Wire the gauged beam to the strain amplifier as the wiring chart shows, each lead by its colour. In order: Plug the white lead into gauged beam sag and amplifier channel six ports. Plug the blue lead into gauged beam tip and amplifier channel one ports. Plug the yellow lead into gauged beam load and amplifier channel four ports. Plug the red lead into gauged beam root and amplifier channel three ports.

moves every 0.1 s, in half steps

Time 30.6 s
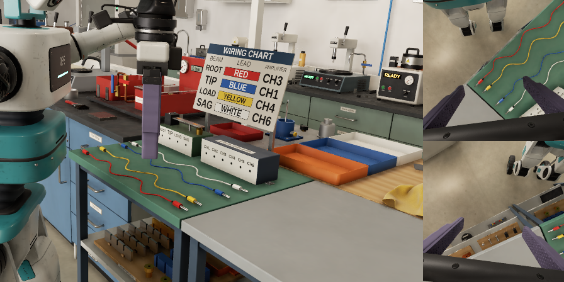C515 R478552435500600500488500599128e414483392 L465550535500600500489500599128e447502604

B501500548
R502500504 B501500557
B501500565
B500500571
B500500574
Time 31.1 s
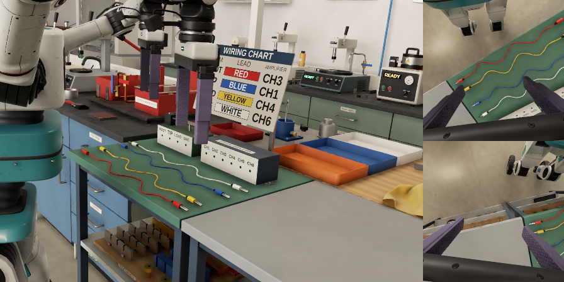C515 R494552462500600500465500594128e441483405 L457550556500600500465500594128e424502618

B500500575
B500500573
B500500570
B500500565
B500500558
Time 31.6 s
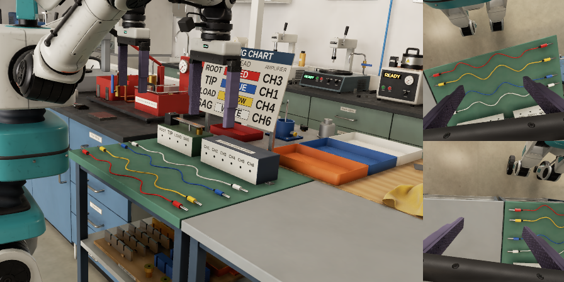C515 R502552496500600500441500581128e467483426 L442550576500600500442500581128e392502627

B500500549
R501500498 B500500538
B500500526
R500500497 B500500513
R500500497 L501500498
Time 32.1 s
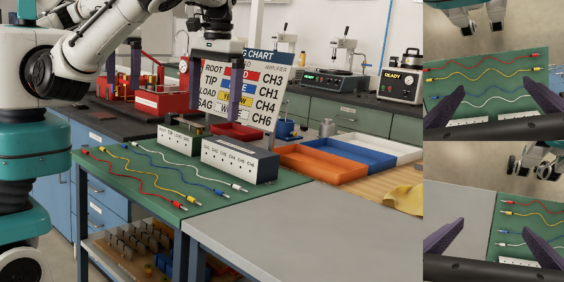C515 R503552509500600500433500574128e477483439 L434550583500600500433500574128e377502628

hold
R501500498
hold
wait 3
R501500498
R504500495501502498500
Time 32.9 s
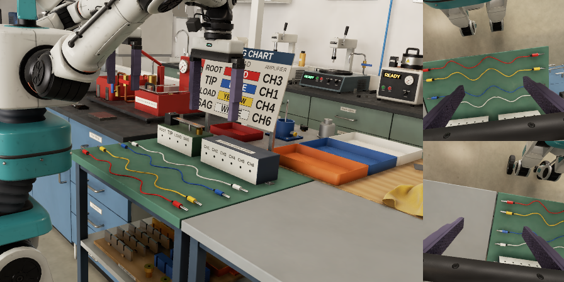C515 R503552508500600500433500574128e477483438 L434550582500600500433500575128e378502628

R509500489502504497500
R512498484504504495500
R513500480506506495500e489512471
R516502477506508495500
R517502475508508493500e487520465
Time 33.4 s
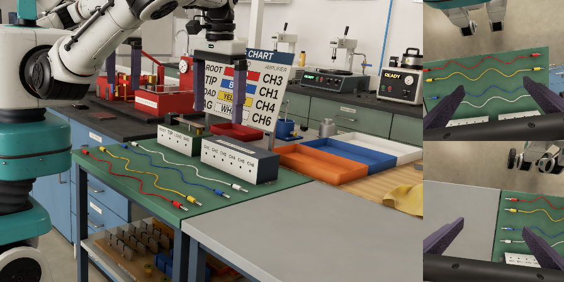C515 R506552504505600505437499578128e475487431 L434550582500600500433500575128e378502628

R518504473509508492500
R518508476510508493500e489534459
R517510481510506493500
R515512484513504493500e492546461
R512516491515504491500
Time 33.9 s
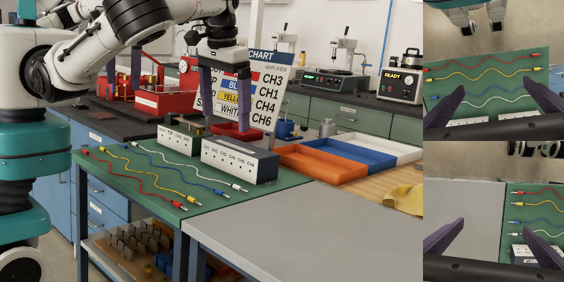C515 R511554498512598515442495581128e472498420 L434550582500600500433500575128e377502628

R509518502515502491500
R507518513516500492500
R503516525516496492500e509562485
R499512534516492489500e515564494
R496508545516490489500e520562500
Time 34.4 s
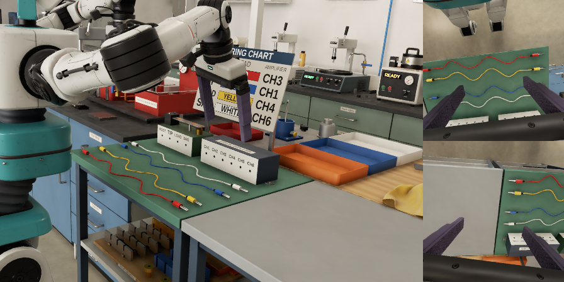C515 R513558503520593531439487578128e473515414 L434550582500600500433500575128e377502628

R491504554517488488500e524558508
R487498563517486488500
R483492568515484487500
R479486570514484485500
R476480570513482483500e536536535 Le500502500
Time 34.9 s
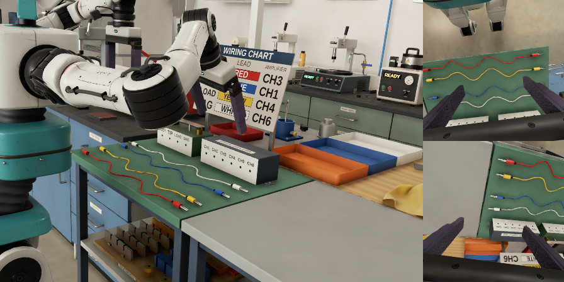C515 R509557520526584547427485567128e482529419 L434550582500600500433500575128e378502628

R475476569513482483500e530516533
R470472568513480483500e529508535
R468474561511482483500e529506535
R471474554509484482500e524500531
R472474546509484485500
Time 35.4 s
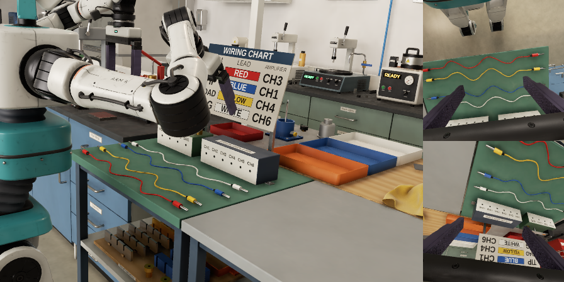C515 R501550537531574560415493553128e490532429 L434550582500600500433500575128e378502628

R472476539507486488500e518494526
R476480532504488488500
R480484525506490489500e511492519
R485488519503494492500
R491490511502496497500
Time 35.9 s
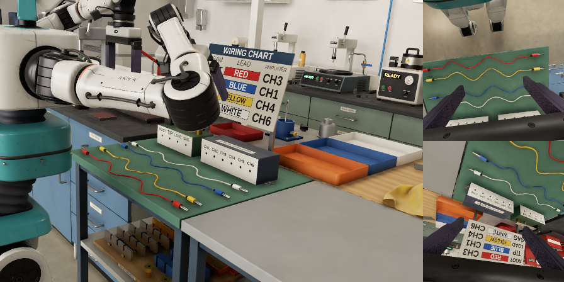C515 R495545546532568566410500543128e494531436 L434550582500600500433500575128e378502628

R496496505501498498500
hold
hold
R500500500
hold
R502504501500502500460 L500502503500498500460
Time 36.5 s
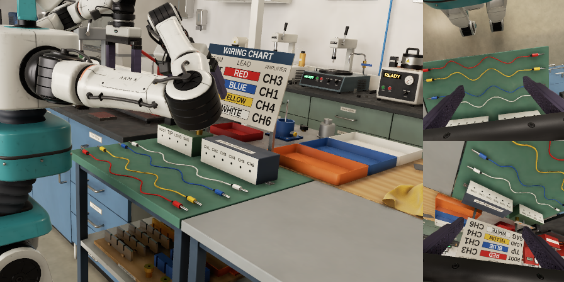C515 R495544547532567567410500543128e494531436 L434550582500600500433500575128e378502628

R506508502500508503460 L500506507500494500460e492490501
R512518504500518507460 L500514520503486500460e483484502
R516528505498526509460 L498524532506478499500e478490506
R520536507497532510460 L498530542506474499460
R524536508497534513460 L500532546503472500460
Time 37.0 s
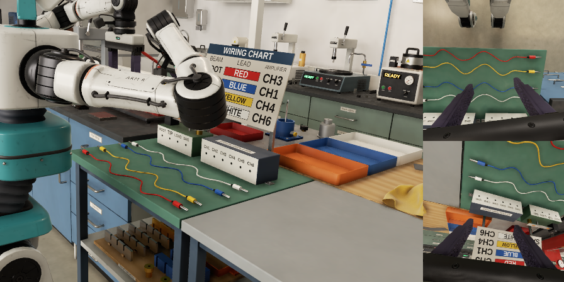C515 R499551548540571558421494562077e497532443 L434556590500600503421498561088e373501629

R525536507497534513460 L500534546504470501460
R525536504499534512463 L501534544506470499460
R525534504499536512500 L501532544506470499463
R523534503499536512500 L499532544506470499500
R523536503497534510500 L500532546506470499500
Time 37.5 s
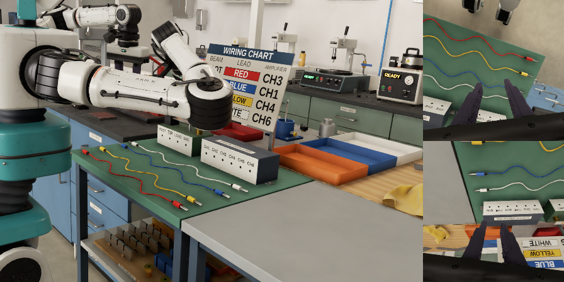C515 R506561549548577542448487584029e501535455 L434565603499600508407496536047e370505632

R520536503496534512500 L500532546506472499500
R519534505497534513500 L500532546507472500500e491506505
R519534505499534512500 L499532544506470499500
R519536502499534512500 L499532544506470499500
R519534505499534512500e503502532 L497532546506470499500
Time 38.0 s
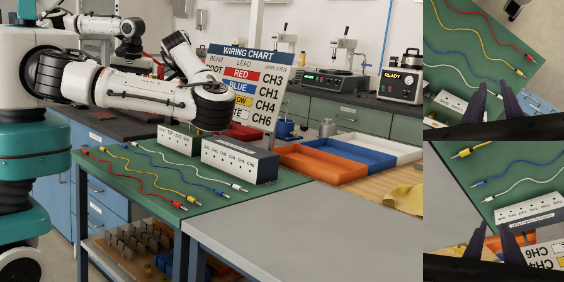C515 R511571550549584524480485597029e502538466 L434574615496599512400495508030e367508634

R519534505499534512500e502488530 L499530544506470499500
R518534503499534512500e502488527 L500528543506470499500
R515534504499534512500e502486527 L500528543507470500500
R518534503497534513500 L499530544507470500500
R516532505497534513500e500494530 L499530544506472499500
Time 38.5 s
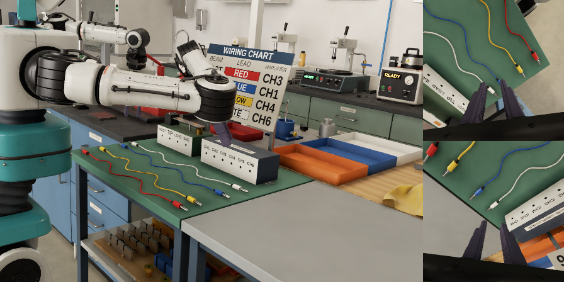C515 R516581551543590506515487598029e503536474 L434582628492598516403495478030e367512635

R515532504499534512500e499488527 L499532544506472499500
R516530505499534512500 L499534544506470499500
R516532505499534512500 L499536544506470499500
R515536507499532512500 L497534546506470499500
R518534506499532512500 L496530548506470499500
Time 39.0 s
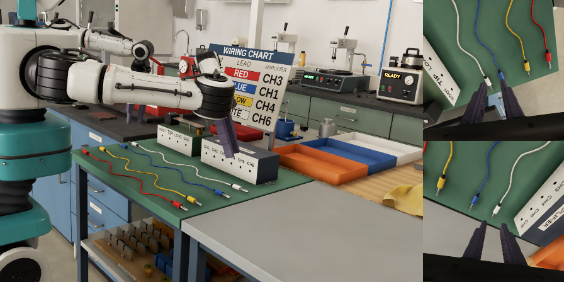C515 R521590552532594492547492588029e502536483 L434592640487598517413497451030e368517636

R515532507499534512500 L494528544506472499500
R511532509499534512500 L496528538506474499500
R511530509498528509500 L498526532506478499500
R512526507500524507500 L499520527506484499500
R509518505501518506500 L500514520503488500500
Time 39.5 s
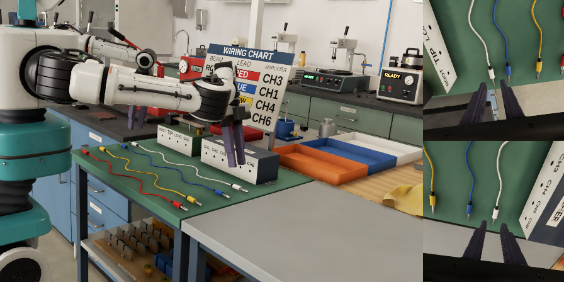C515 R524598554520596483568499573029e501539491 L433598649484597518424500435030e370521636

R505512504500510503500 L501510511501492498500
R502506501499504502500 L501504506501496498500
R500502500500502500500
hold
hold
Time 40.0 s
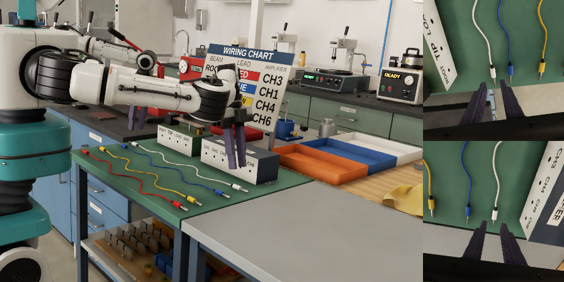C515 R525599554518597482572500569029e500540493 L433599651483597518427500432030e370521636

R502514501 L500514497
R503530502 L499528494
R502548501499498502500 L501546496499498502500
R502558501 L502558497
R502554501 L502554497500498500500
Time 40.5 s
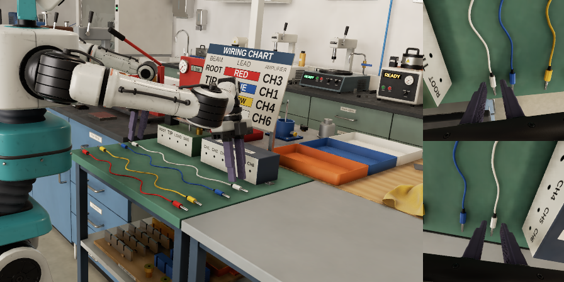C515 R525611555517597481572501570029e499544493 L433610650482597518428499431030e372526636

R500540503 L501540498
R499524502 L501524498
R499514502 L500514500
hold
R500502500
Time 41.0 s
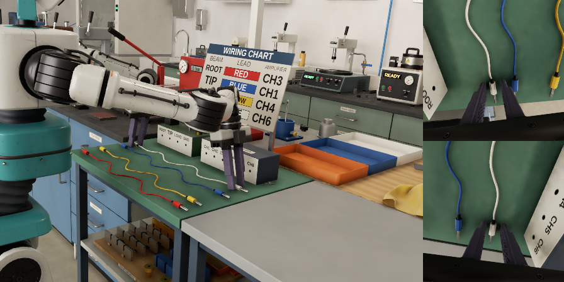C515 R525615555517597482572500570029e499547494 L433615650483597518428500430030e373530636

R500502500502500501470 L502500501500500500470
hold
hold
hold
hold
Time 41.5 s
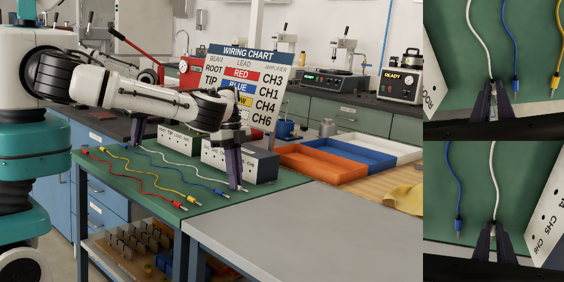C515 R525615555517597482572500570012e499547493 L434615650483597518428500430012e373530635

hold
R500500500500500500500 L500498500
R501492498 L501488498
R501482498500498500500 L503476500500504500500
R501480498500486500500 L504466498500518500500
R500484500500472500500 L509464495500530500500e494472501
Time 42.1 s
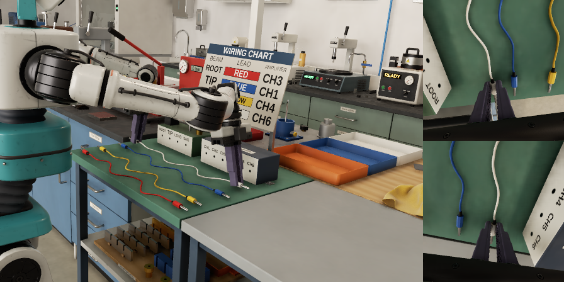C515 R525613555518597483568500573011e499546492 L434611650484597519424500435012e372528636

R502488501500466500500 L516464489500536500500
R502488501500464500500 L521468483499536502500
R502490501500464500500 L523480480499536502500
R499490502500466500500 L527488478500538500500
R499490502499466502500 L531492476501538498500
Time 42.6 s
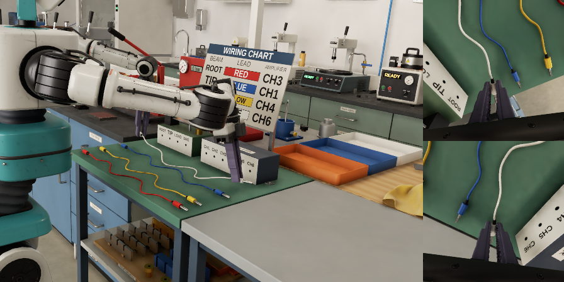C515 R525610555522597489543500590011e501544487 L439604646490597523408499462012e372523635

R499490504499464502500 L532496474500538500500
R500490503500464500500 L531500473500538500500
R500490503500466500500 L530504475500538500500
R499490504500466500500 L532502474500538500500e515496494
R499490504500464500500 L535502474500536500500
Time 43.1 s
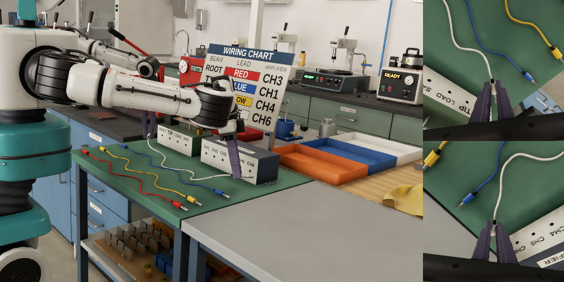C515 R525607556525597498507500600011e502542483 L449604638500597525400500502012e376523634

R499490502500464500500 L534502473500536500500
R499490502500466500500 L532504472498538499500
R496490505500464500500 L531502473498538499500
R495492504500464500500 L532500474501538498500
R494496505502466501500 L532500474501536498500
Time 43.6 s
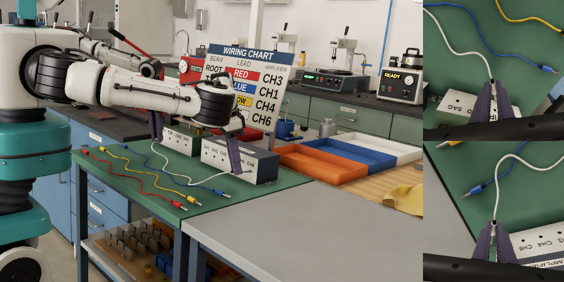C515 R525604557524597506473501596011e502540478 L458604630509597524407500537012e380524632

R494498505502466501500 L532500474500536500500e516498492
R495502506500464500500 L532502474500538500500
R495506509500464500500 L534502473500538500500
R497508510500466500500 L536506477500536500500
R501506508500468500500 L535508484498534499500
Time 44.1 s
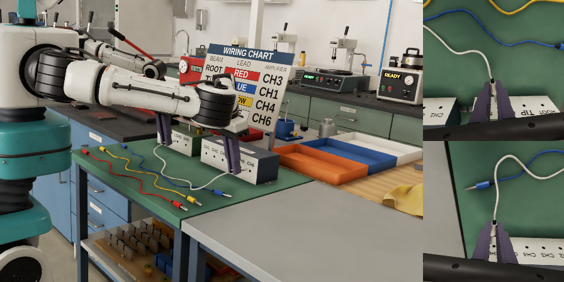C515 R523605560520597515442500582011e502540475 L467605623517597519426499567012e385525630

R504510508500480500500 L529512492498524499500
R508512509500492500500 L522514501500512500500
R508510509 L515510504
R506504505 L506506505
hold
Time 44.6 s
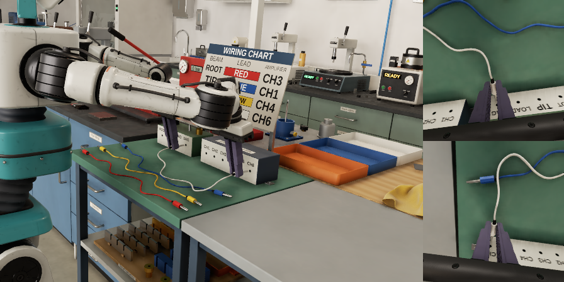C515 R525607561519597516434500575011e502541476 L472607622519597516435500576012e388527628

L500500500
hold
hold
R503500502
R505502504 L502498504
R507502508 L504498508
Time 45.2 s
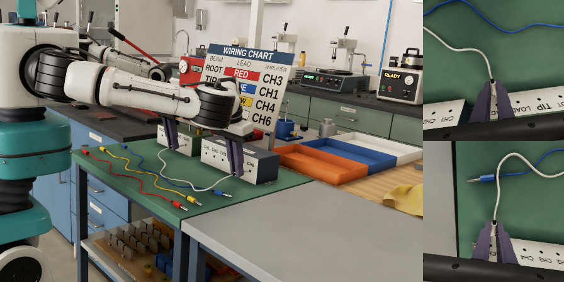C515 R526607562519597516435500576011e502541476 L472607623519597517434500576012e388527628

R510502507 L507498508
R510500507 L507500508
R510500507 L508500506
R507498508 L508500506
R510500507 L510498507
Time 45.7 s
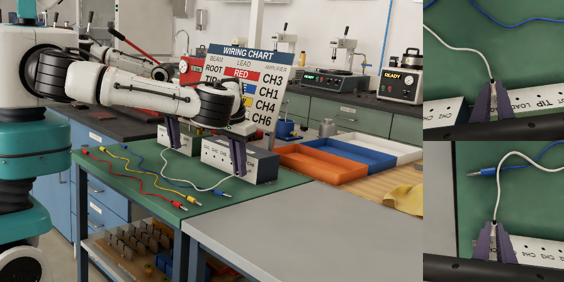C515 R528607564519597516434500576011e502541479 L474607625518597516434500576012e389528627

R510500507 L510498510
R510500507 L508496509
R511500509 L510496507
R513500510 L510496510
R513500510 L511498511
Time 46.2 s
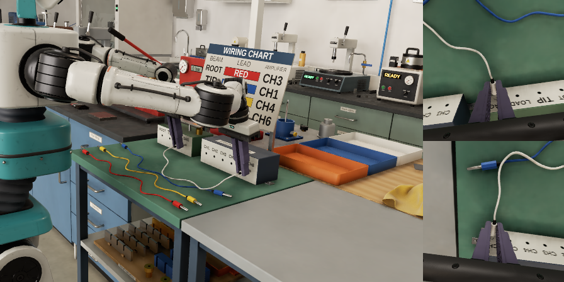C515 R530607566518597516434500575011e502541482 L476607626518597516435500576012e391529626

R513502510 L511498511
R514502511 L511498511
R517504513 L513498513
R519504515 L515498514e508492493
R517504513 L516500515502500497500
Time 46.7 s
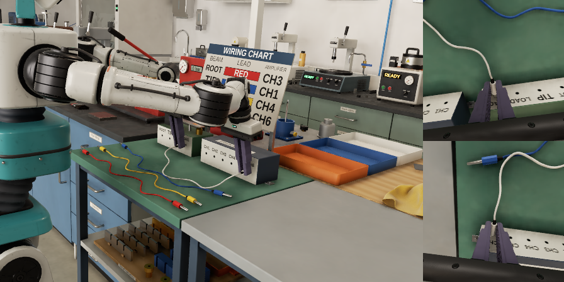C515 R532607567518597516434500575011e502541484 L477607627517597515434500576012e392529624

R519504512 L519500517
R519506512 L518500516
R522506514 L518500516
R522506514502500497500
hold
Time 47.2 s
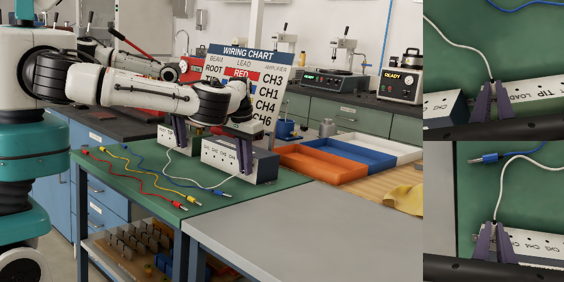C515 R532607568517598514434500575011e501541486 L479607629518597515435500576012e394529623

R519506512 L508500509
R515506509 L505500506
R511506506 L503500502
R508506503 L500500500
R503506500 L497500498
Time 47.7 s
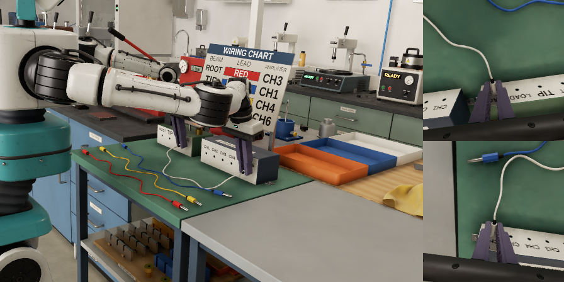C515 R532607568518597516434500575011e502541484 L479607629519597516435500576012e393529624

R500504497 L494500495
R498504496 L492500494
hold
hold
L497498498
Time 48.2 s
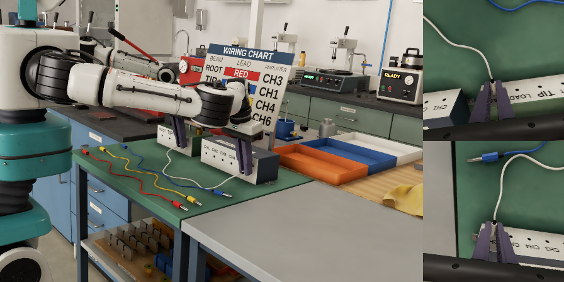C515 R532608568519597517434500575011e502541483 L479608629520597517435500576012e392528625

R498504496499500502518 L499500502499500502518
L500500503
hold
hold
hold
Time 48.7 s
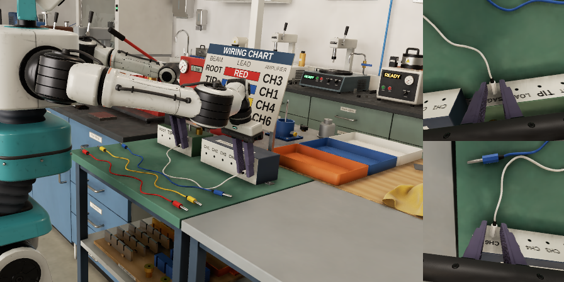C515 R532608567518597516434500575029e502541483 L479607629519597516435500576030e392529624

hold
R499498502 L498498499
R497490500 L498490499
R498480499500502500500 L497480500500498500500
R498474493500512500500 L488470499500488500500
R495472491500522500500 L480464500500478500500
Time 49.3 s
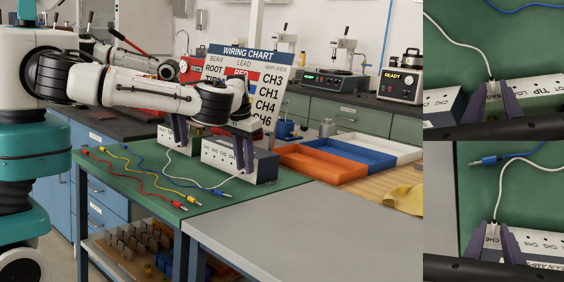C515 R531604567519597515437500578029e502540483 L478603629519597517432500573030e391527625

R493474487498528499500 L472470504500472500500
R489480484498534499500 L462484506499466502500
R486488482500536500500 L459494511499464502500e481484511
R485492481500536500500 L456500514499464502500
R483496479500536500500 L456500511499464502500
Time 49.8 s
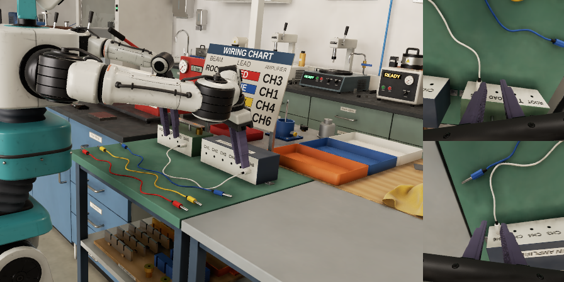C515 R528599562523597508464500593029e502538482 L468599632512597521412500548030e386522628

R483500479500534500500 L457500513500464500500
R484500478500534500500 L457500513500466500500
R484500478499536502500 L456500511499466502500
R484498478499536502500 L457502510499464502500
R484500478500536500500 L455502509499464502500e481492508
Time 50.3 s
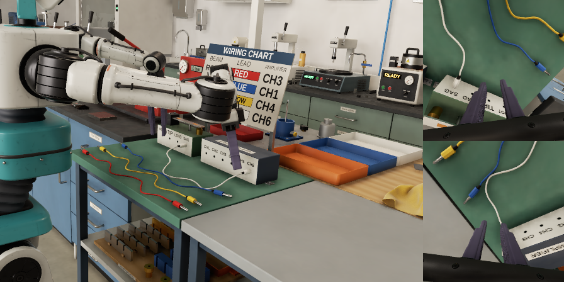C515 R524599556525597500498500600029e502538481 L456599635504597524401500516030e380521632

R484500478500536500500 L453500509500464500500
R483500479500534500500 L454498510500464500500
R483500479499534502500 L454500510499466502500
R486500479499536502500 L455500509499466502500
R484500478500536500500 L457498510499464502500
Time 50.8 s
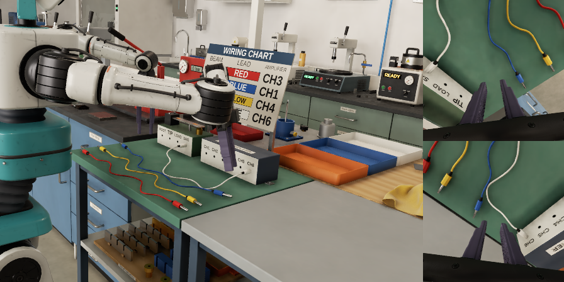C515 R519599550523597492532500595029e502539481 L443599638496597523402500482030e373520635

R481500478500536500500 L457498510500464500500
R481500478499536502500 L457500510500464500500e477494507
R483498479499534502500e501494498 L457500510499466502500
R483498479500534500500e502484497 L458500508499466502500
R482498481500532500500e502480494 L461500508500468503500
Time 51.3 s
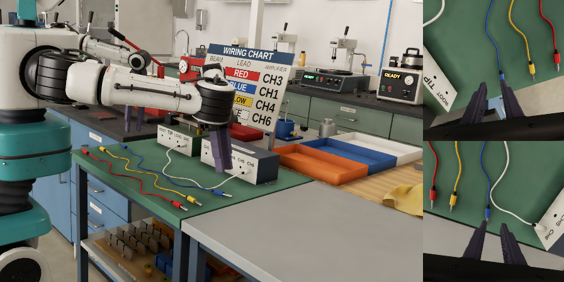C515 R514599544519597485562500579029e503538479 L431599641488597520413500450030e366520637

R485498483500526500500e502478494 L468498506500472500500
R490502487500522500500 L475500503500478500500
R492502491500516500500 L482500504500486500500
R495500494499508502500 L490500503500492500500
hold
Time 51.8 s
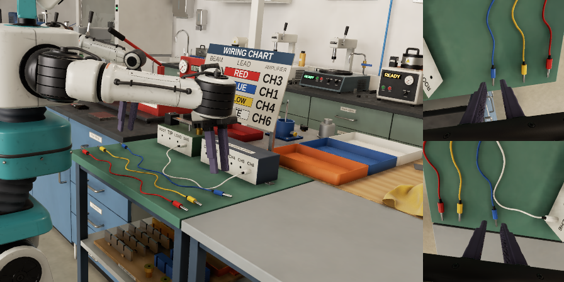C515 R511599541516597481575501566029e503535478 L425599642485597518424500435030e362519638

R500500500500500500500
hold
hold
R503510500500494500500 L500508500500502500500
R506520499500486500500 L503516500500504500500
R508530496500476500500 L501526498502508501500
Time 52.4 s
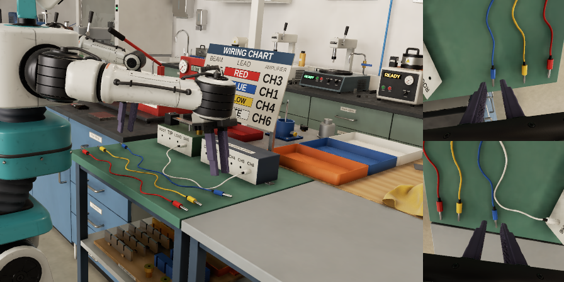C515 R512601541517597482572501570029e503536478 L425600642485597518423500436030e362520638

R508536496500470500500 L501536498502512501500
R507542498500472500500 L501542496500514500500
R504542501501476498500 L500542497500514500500
R502542501501486498500 L498538499502510501500
R499536502 L500532497
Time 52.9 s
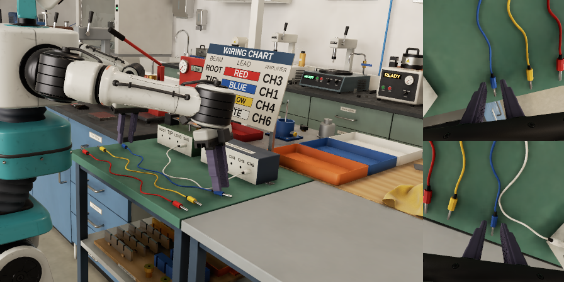C515 R513612540521597486554500584029e502540475 L425611641486597521416500445030e363525638

R494524505 L501526498500502500500
R488512509 L500520500
R490504507 L500512500
R492502504 L502506501
R495504504
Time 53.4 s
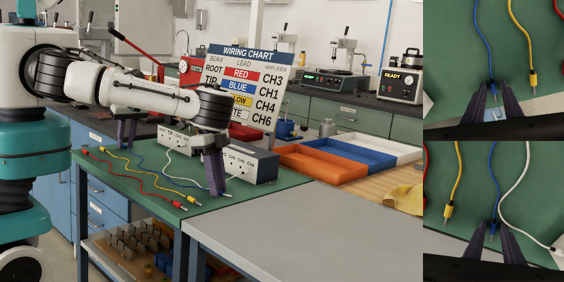C515 R512615542521597487554500584029e502542476 L425615641486597521416500446029e364527638

hold
hold
R497504500500500503470 L502506501500500500471
hold
R499502502
